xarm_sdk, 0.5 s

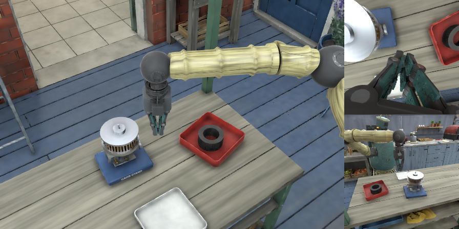R 812 -122 984, 0 1 -100, -71 -71 -1, 6. Base. Camera 277 428 1808, 46 -53 -71, -75 -66 0
arm.set_servo_cartesian([811.6, -122.4, 984.3, -179.6, 0.4, -45.2])
arm.set_gripper_position(48)
base.move(0.0, 0.0, 0.0)

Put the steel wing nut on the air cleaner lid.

arm.set_servo_cartesian([898.6, -60.1, 1021.2, -179.5, 0.2, -45.1])
arm.set_gripper_position(0)
base.move(0.1, 0.0, 0.0)
